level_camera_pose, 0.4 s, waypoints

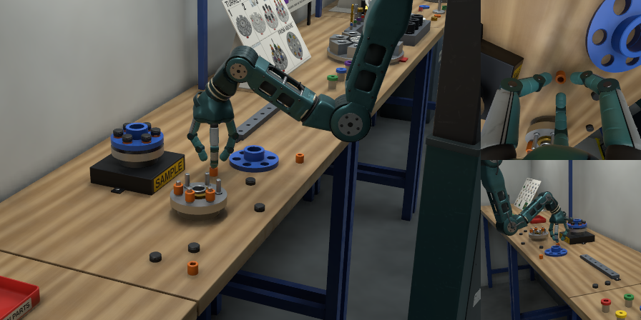R -55 715 1710, 0 100 -1, 90 0 -44, 34, tips 0 -25 153, 22 13 153, -22 13 153. Base. Camera 760, 0 39 92, 100 -1 0
R486679678500600499590500456034t500500500i500500500m500500500 B500500500

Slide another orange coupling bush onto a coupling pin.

R486683677500600499590500456034t500501500i498499500m502499500
